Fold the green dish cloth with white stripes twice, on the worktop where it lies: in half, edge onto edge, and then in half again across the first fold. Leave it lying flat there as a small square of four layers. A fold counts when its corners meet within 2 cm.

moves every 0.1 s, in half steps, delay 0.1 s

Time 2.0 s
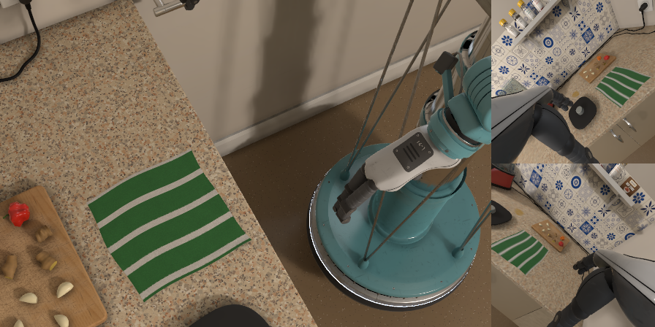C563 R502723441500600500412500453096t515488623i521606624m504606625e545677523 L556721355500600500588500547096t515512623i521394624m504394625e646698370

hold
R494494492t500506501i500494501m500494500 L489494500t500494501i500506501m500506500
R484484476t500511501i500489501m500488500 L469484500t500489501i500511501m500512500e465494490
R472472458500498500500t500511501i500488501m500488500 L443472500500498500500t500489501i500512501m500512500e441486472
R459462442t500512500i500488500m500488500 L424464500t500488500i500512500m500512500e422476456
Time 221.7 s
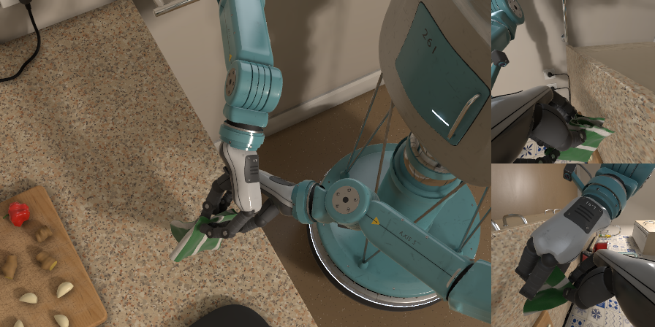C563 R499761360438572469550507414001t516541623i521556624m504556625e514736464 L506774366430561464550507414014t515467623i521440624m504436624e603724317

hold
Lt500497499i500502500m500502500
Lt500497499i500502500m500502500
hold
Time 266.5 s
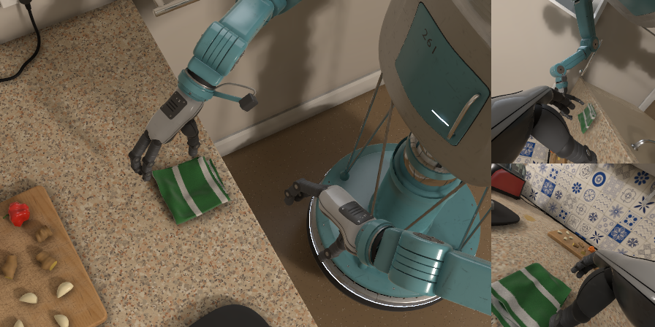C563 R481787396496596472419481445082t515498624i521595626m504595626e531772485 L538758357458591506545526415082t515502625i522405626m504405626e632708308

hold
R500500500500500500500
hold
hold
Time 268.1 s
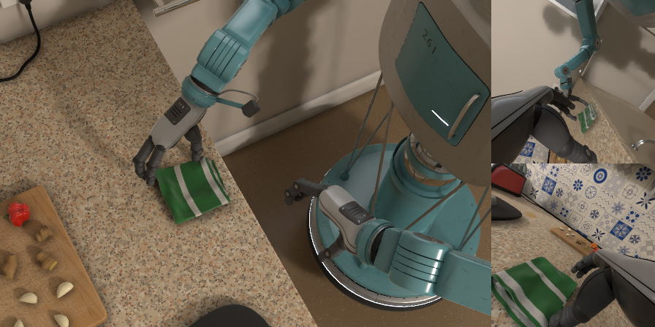C563 R483790396496596472419481445082t515498624i521595626m504595626e532774486 L538758357458591506545526415082t515502625i522405626m504405626e632708308

hold
hold
hold
Lt505498500i500497499m500499500
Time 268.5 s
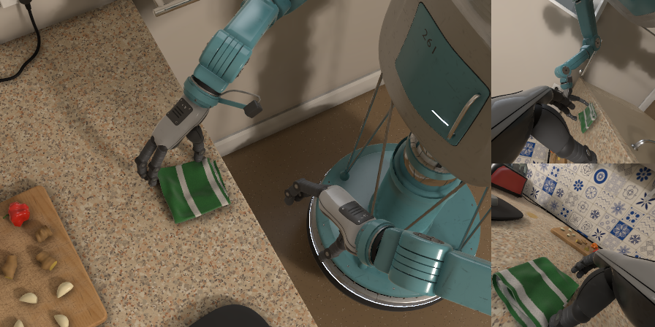C563 R483790396496596472419481445082t515498624i521595626m504595626e533774486 L538758357458591506545526415082t515502625i522405626m504405626e632708308

Lt532479500i501487496m500490500
Lt554452487i503468485m500478498
Lt552427468i505459476m500456486
Lt519418453i504471481m500457482
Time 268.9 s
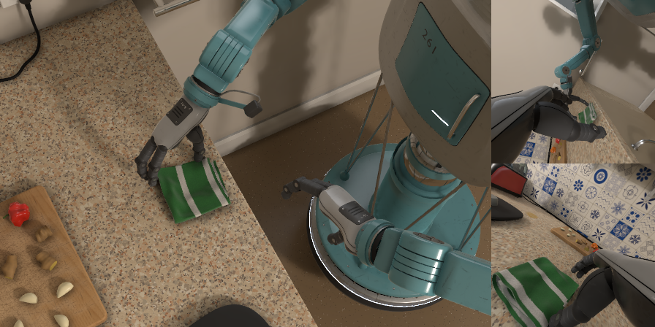C563 R483790396496596472419481445082t515498624i521595626m504595626e533774486 L538758357458591506545526415068t568461615i524375613m504381623e632708308

Lt488436460i502485488m500467480
Li501493492m500486489
Lt486487493i501497496m500497496
Lt494501504i501506505m500524516
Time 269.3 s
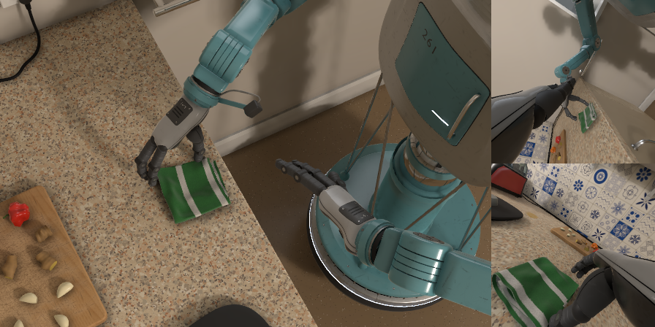C563 R483790396496596472419481445082t515498624i521595626m504595626e533774486 L538758357458591506545526415029t559398576i527359599m504349605e632708308

Lt493511513i502514513m501580516
Lt486518516i502526520m501606478
Lt477520513i502521514m501581442
Lt483513507
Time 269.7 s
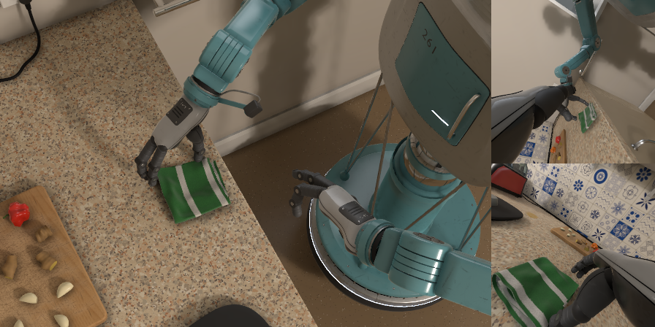C563 R483790396496596472419481445082t515498624i521595626m504595626e533774486 L538758357458591506545526415000t543414592i529381617m505456593e632708308

Lt491507502i500509504
Lt497503501
Lt499502501m500500498
L492504508497498500500t500502501
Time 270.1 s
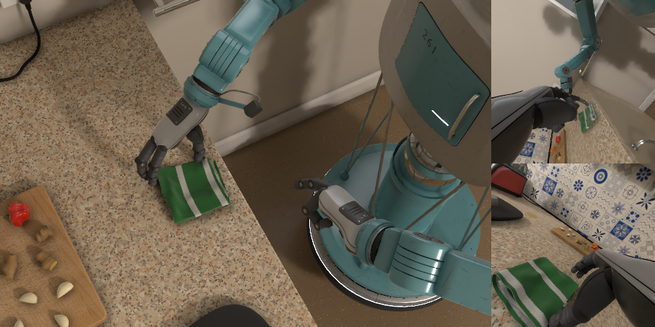C563 R483790396496596472419481445082t515498624i521595626m504595626e533774486 L538758357458591506545526415000t533421594i529390621m505460565e632708308

L476514521492498503500t500501500
L458526537486498503500t499501500
L442538550482496504500
L436542552480496506500
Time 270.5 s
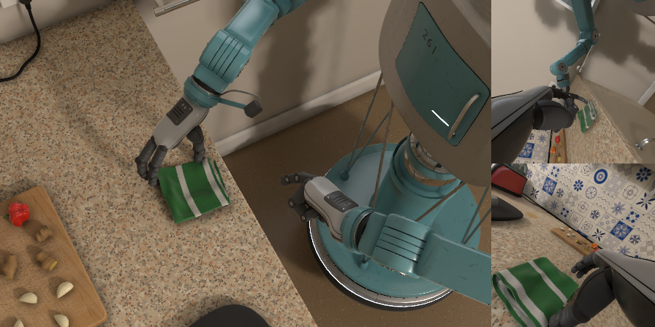C563 R483790396496596472419481445082t515498624i521595626m504595626e533774486 L530764364457590497546519413000t533422595i529390621m505460564e620702311

L443540548480498506500e401448554
L452538542482500504500e422486541
Re497504500 L449544545484500504500e429538528
L442554550483498506500e426572528
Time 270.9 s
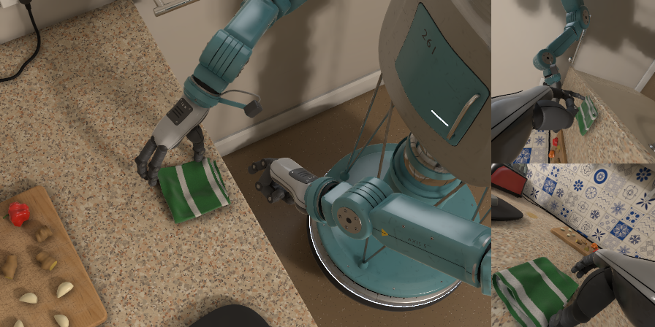C563 R483790396496596472419481445082t515498624i521595626m504595626e532775486 L518772373455588485546508412000t532422595i529390621m505460564e601699320

L442564550483498506500
L449572548484498507500
L463564537490500504500
L479546521494500503500
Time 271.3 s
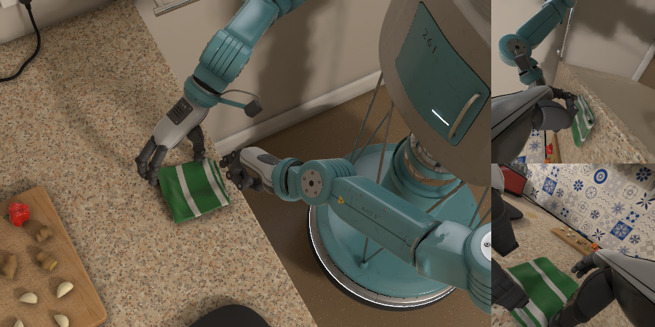C563 R483790396496596472419481445082t515498624i521595626m504595626e533774486 L508786382452584475547501412000t532422595i529390621m505460564e588714327

L492524508
L500512503
hold
hold
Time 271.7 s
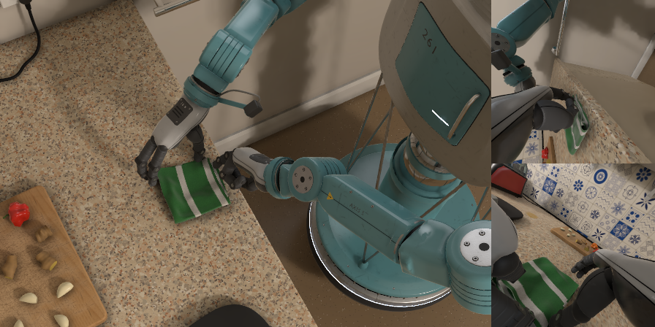C563 R483790396496596472419481445082t515498624i521595626m504595626e533774486 L507789383452584474547500412000t532422595i529390621m505460564e587718328

hold
L499504501
L497510503
L497512503
